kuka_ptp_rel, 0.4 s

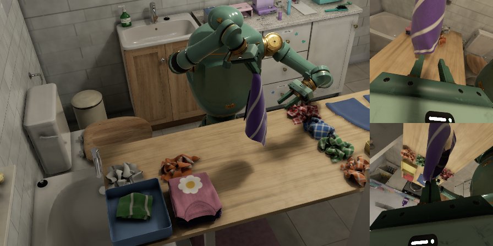R joints 130 14 -68 52 164 -129 149, 549 -43 473, 2 52 -85, -73 -57 -37, 2. L joints 55 44 -24 114 127 -81 -8, 503 120 246, 17 -91 -39, -98 -18 0, 36. Torso joints 240. Base. Camera 1736 -584 1243, -77 16 -62, 26 96 -7

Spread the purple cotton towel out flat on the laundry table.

R: PTP_REL {A1 -4.28, A2 0.30, A3 6.75, A4 0.68, A5 -0.12, A6 1.23, A7 14.81}
R: GRIP(3.0)
L: PTP_REL {A1 -0.11, A2 -0.59, A3 0.90, A4 0.24, A5 -0.08, A6 -1.04, A7 0.93}
SET_torso({t1 -1.8})
